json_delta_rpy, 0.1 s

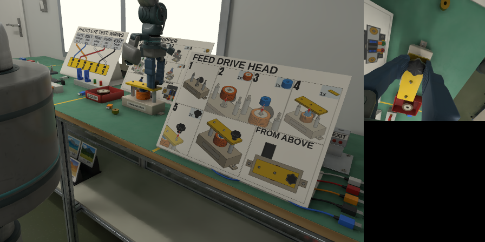R 590 14 115, 0 0 -100, -100 -5 0, 34. Base. Camera -149 -643 364, 77 53 -37, 59 -81 6

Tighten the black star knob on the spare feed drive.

{"arm": {"position": {"x": -0.1, "y": 1.3, "z": 0.0}, "rotation": {"roll": 0.0, "pitch": 0.0, "yaw": -1.9}, "grip": 0.32}}
